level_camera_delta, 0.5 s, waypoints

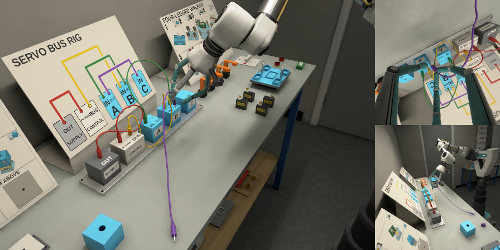R -46 455 797, -52 82 23, -85 -51 -12, 21, tips 0 -36 199, 7 1 194, -7 0 194. Base. Camera 610, 0 57 82, 100 1 0

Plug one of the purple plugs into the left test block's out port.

R434529519471510525502i485498494m515498494 B500500500
